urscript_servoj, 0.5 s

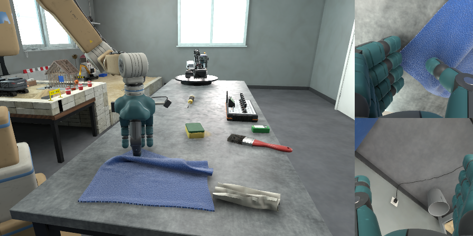R joints 51 13 53 15 -102 -83, 662 -241 178, 0 0 -100, 0 100 0, 156, tips 0 -96 181, 43 93 184, 14 93 184, -14 93 184, -43 93 184. L joints -5 34 101 34 -95 158, 347 434 33, -2 0 -100, 89 -45 -2, 42, tips 0 35 180, 43 -32 184, 14 -32 184, -14 -32 184, -43 -32 184. Torso joints 557. Camera 1003 144 368, -78 54 -32, 57 82 0
servoj([0.8944, 0.2251, 0.9210, 0.2559, -1.7779, -1.4538]) # right
rq_move(0) # right
set_thumb([0.000, -0.096, 0.181]) # right
set_index([0.043, 0.093, 0.184]) # right
set_middle([0.014, 0.093, 0.184]) # right
set_ring([-0.014, 0.093, 0.184]) # right
set_little([-0.043, 0.093, 0.184]) # right
servoj([-0.0860, 0.5996, 1.7607, 0.6018, -1.6534, 2.7537]) # left
rq_move(187) # left
set_thumb([0.000, 0.035, 0.180]) # left
set_index([0.043, -0.032, 0.184]) # left
set_middle([0.014, -0.032, 0.184]) # left
set_ring([-0.014, -0.032, 0.184]) # left
set_little([-0.043, -0.032, 0.184]) # left
set_torso([0.557])

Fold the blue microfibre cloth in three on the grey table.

servoj([0.8980, 0.2240, 0.9135, 0.2549, -1.7756, -1.4538]) # right
servoj([-0.0788, 0.5788, 1.7328, 0.5765, -1.6382, 2.7381]) # left
rq_move(198) # left
set_thumb([0.000, 0.030, 0.181]) # left
set_index([0.043, -0.026, 0.184]) # left
set_middle([0.014, -0.026, 0.184]) # left
set_ring([-0.014, -0.026, 0.184]) # left
set_little([-0.043, -0.026, 0.184]) # left
